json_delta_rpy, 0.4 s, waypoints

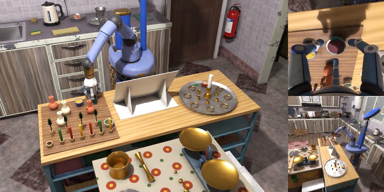R 374 -371 60, 0 0 -100, 57 82 0, 72, tips 0 -44 146, 38 22 147, -38 22 146. Base. Camera 1943 -516 1176, -76 26 -59, 32 95 0

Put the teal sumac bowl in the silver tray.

{"arm": {"position": {"x": 0.2, "y": -2.9, "z": -20.3}, "rotation": {"roll": -0.1, "pitch": -0.1, "yaw": 0.0}, "grip": 0.51, "thumb": {"thumb_x": 0.0, "thumb_y": -0.2, "thumb_z": 0.0}, "index": {"index_x": 0.3, "index_y": 0.1, "index_z": 0.0}, "middle": {"middle_x": -0.4, "middle_y": 0.2, "middle_z": 0.0}}, "base": {"forward": 0.0, "left": 0.1, "turn_left": 0.0}}
